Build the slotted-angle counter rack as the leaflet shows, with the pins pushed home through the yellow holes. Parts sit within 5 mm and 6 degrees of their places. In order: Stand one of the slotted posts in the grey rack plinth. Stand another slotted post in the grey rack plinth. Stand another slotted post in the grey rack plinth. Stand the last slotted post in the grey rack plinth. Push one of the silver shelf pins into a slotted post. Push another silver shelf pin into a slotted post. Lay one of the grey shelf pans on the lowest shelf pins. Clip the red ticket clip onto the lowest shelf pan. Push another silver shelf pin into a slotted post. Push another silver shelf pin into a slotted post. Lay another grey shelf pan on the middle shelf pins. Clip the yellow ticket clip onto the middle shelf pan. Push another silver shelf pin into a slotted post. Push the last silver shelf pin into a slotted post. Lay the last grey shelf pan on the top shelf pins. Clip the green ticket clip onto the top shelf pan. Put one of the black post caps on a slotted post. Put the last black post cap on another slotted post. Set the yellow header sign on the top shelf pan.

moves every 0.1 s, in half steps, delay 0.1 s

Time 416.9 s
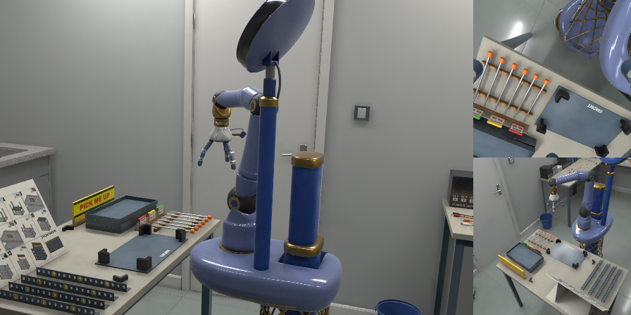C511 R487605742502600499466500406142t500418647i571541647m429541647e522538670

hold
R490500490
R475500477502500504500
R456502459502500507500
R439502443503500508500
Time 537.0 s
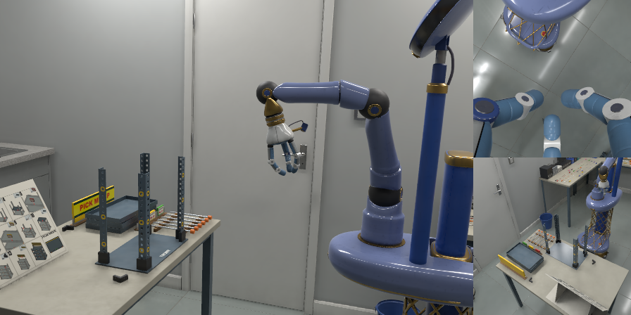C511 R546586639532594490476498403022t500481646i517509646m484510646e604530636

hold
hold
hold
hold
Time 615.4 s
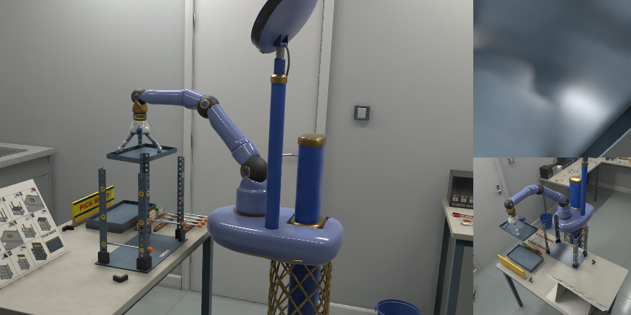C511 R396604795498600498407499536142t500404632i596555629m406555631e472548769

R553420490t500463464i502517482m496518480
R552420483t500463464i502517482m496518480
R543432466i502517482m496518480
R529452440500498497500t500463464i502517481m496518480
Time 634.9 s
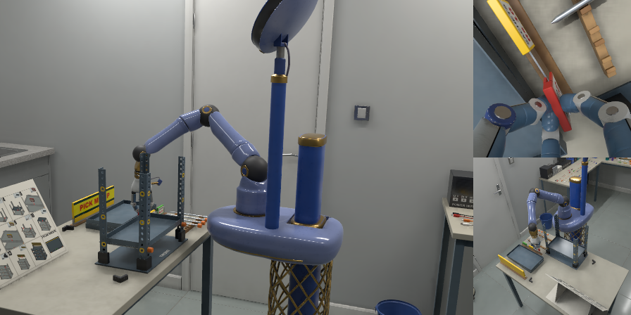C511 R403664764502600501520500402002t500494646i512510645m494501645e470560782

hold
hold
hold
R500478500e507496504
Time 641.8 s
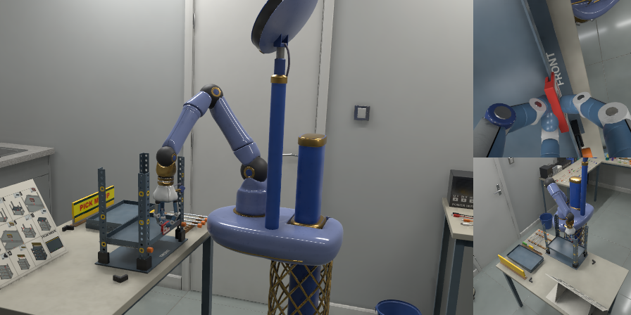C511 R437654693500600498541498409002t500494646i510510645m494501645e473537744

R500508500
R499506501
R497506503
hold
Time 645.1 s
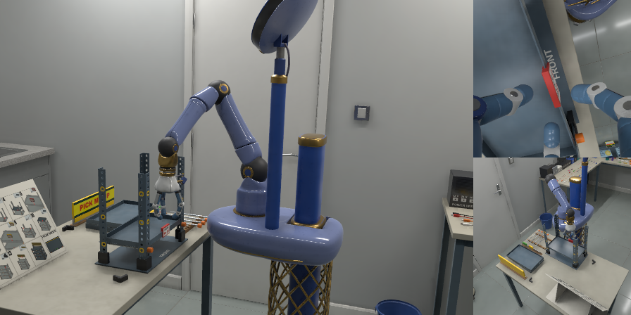C511 R439644692500600498541498409044t500470646i526515647m474515646e481533744

B483504500
B477505500
B472506500
B466508500
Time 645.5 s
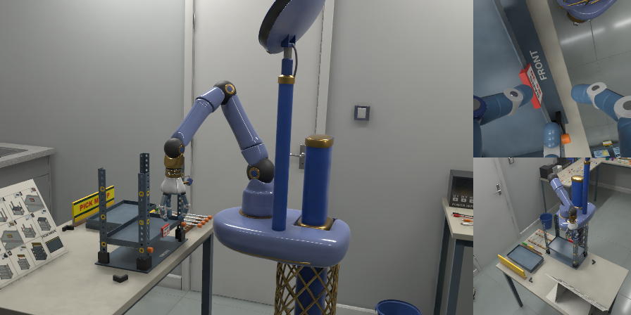C511 R446644688500600498541498409044t500470646i526515647m474515646e487533741

B460510500
B455510500
B450511500
B446512500
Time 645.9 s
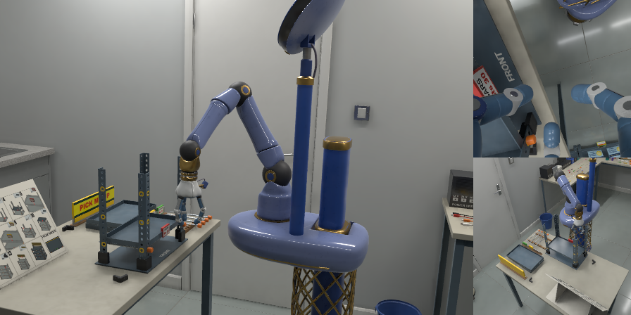C511 R462644678500600498541498409044t500470646i526515647m474515646e502533731

B442513500
B440514500
B438514500
B437514500
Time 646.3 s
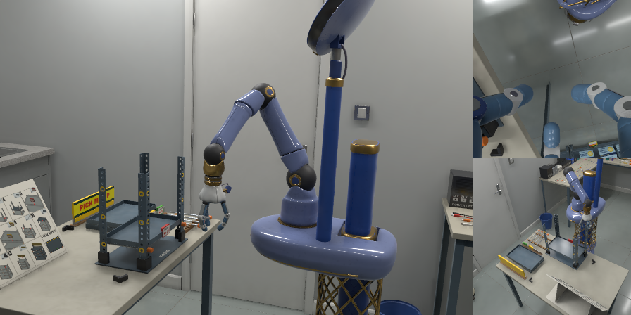C511 R487644662500600498541498409044t500470646i526515647m474515646e529533714

B436515500
B438514500
R499500499 B439514500
B440514500
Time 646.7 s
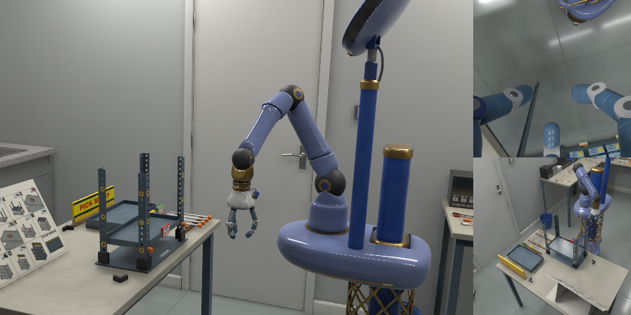C511 R511644647500600498541498409044t500470646i526515647m474515646e553533699

B443513501
B447512501
B450511500
B456510500
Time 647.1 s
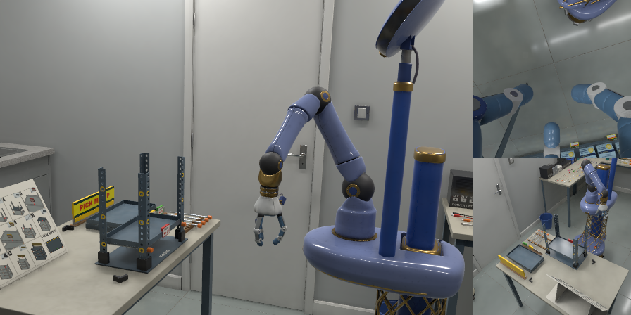C511 R533644634500600499541499409044t500470646i526515647m474515646e574533686

B461509500
B467507500
B472506500
B479505500
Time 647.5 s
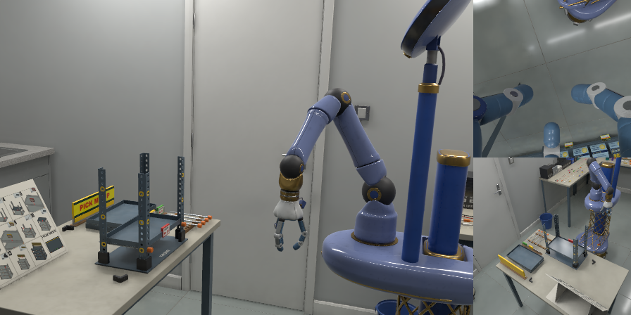C511 R545644626500600499541499409044t500470646i526515647m474515646e585533679

B485504500
B491502500
hold
hold
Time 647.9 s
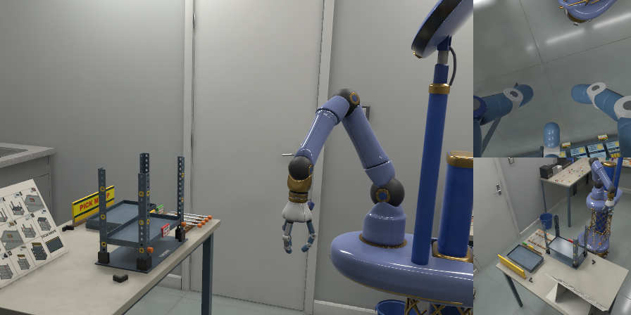C511 R550644623500600499541499409044t500470646i526515647m474515646e591533675

hold
hold
hold
hold
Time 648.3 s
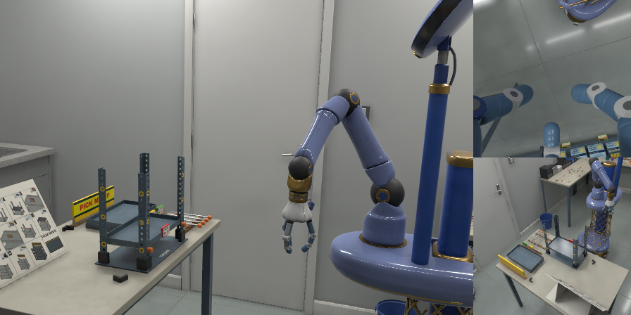C511 R549644623500600498541498409044t500470646i526515647m474515646e591533675

hold
Rt500494502i505503502m495504502
Rt500479505i519511505m481512505
Rt500463504i534520503m466520503
Rt500456498i538522498m462522498
Rt500470496i528516495m472516495
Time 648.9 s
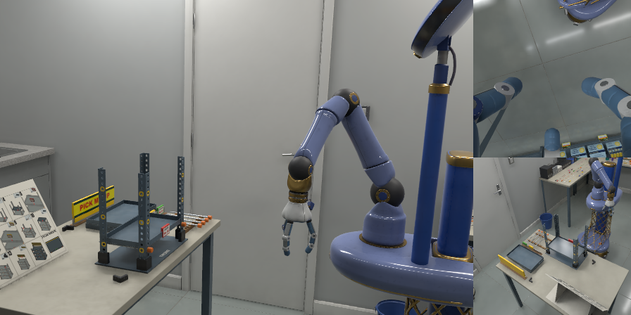C511 R549644623500600498541498409099t500442652i550529652m451529652e591533675

Rt500482495
hold
hold
Rt500499500
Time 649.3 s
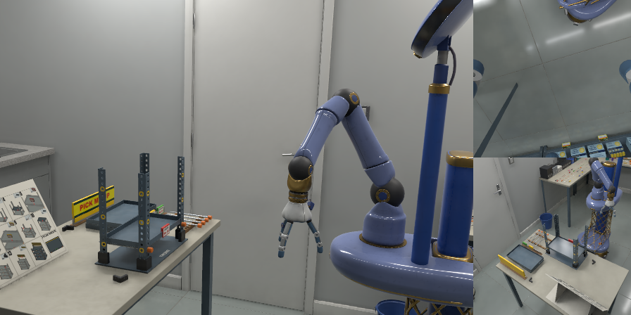C511 R549644623500600498541498409142t500418646i570541647m430541647e591533675

Rt500501500
R494502500497504500500
R477506501492518503500
R453514503482538505500
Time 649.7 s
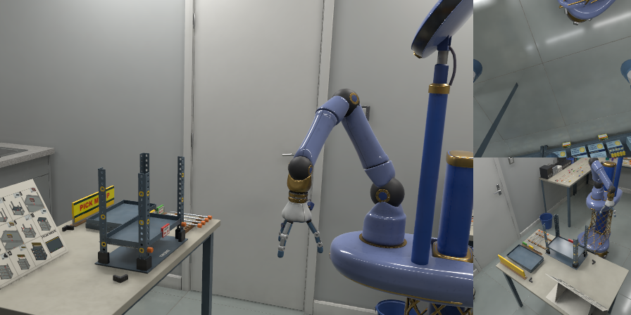C511 R548645623500600497538497408142t500418646i570541647m430541646e590533676

R428522509472560507500
R400526522465580508500e473524535
R378530542458596510500e469532545
R359534571448612512500e471536549
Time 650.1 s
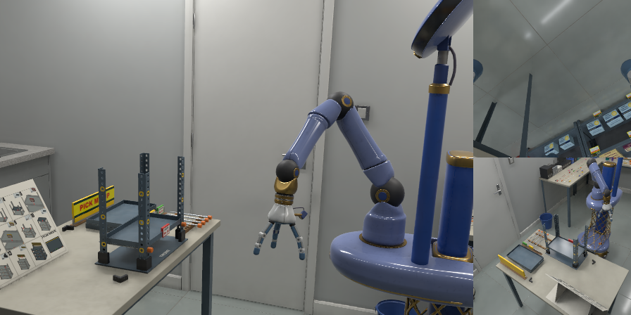C511 R534649624491598480498480402142t500418646i571541647m430541646e586537680

R345540610442626515500e471542555
R347542652438632516500e472548559
R363544690437632520500e476550557
R389542724439628525500e481552556
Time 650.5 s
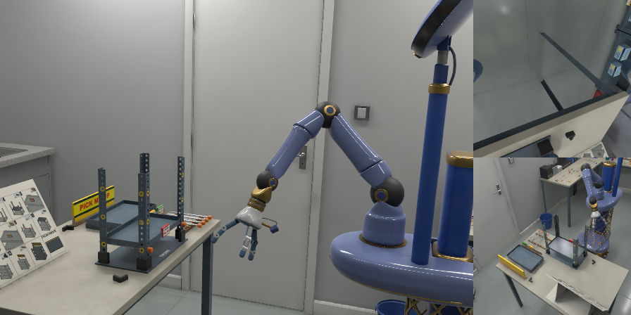C511 R499658643457583465430445456142t500418646i571541647m429541646e579547693

R421540749439622530500e483556556
R460536753442610536500e486556550
R496530748446598540500e490556546
R523520724455582543500e493552540
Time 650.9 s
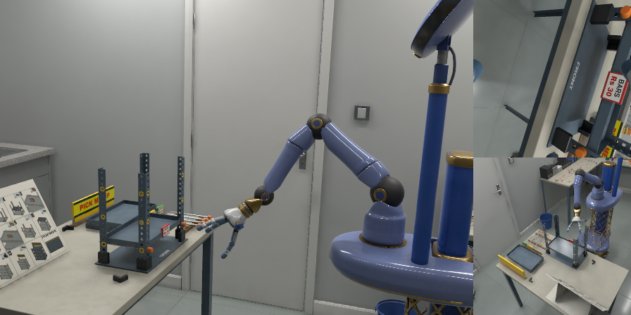C511 R477666701417555493451434558142t500418646i571541647m429541646e575562709

R542510692465566541500e495548534
R549504658473552538500e497542530
R548500619480538533500e498536523
R540498584487526523500e499528516
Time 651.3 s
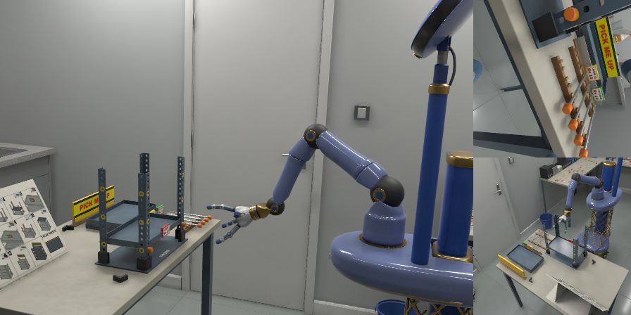C511 R484666742408532521501448585142t500418646i571541647m429541646e575571716

R523500546493514513500e499516510
R509498520e499508504
R502500504500502503500
hold
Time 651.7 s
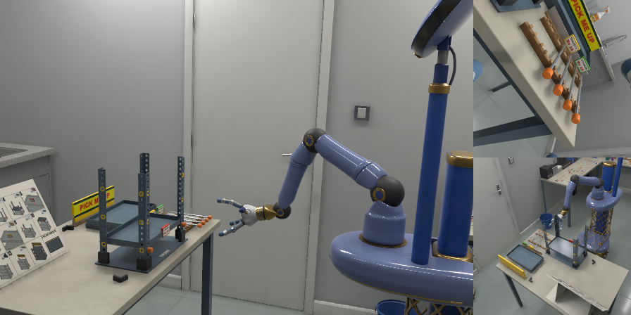C511 R488665751407526527513453587142t500418646i571541647m429541646e575573717

hold
R496502502t500503500i498499500m502498500
R492504503t500509500i494496500m507496500
R487506505t500513500i490494500m511494500
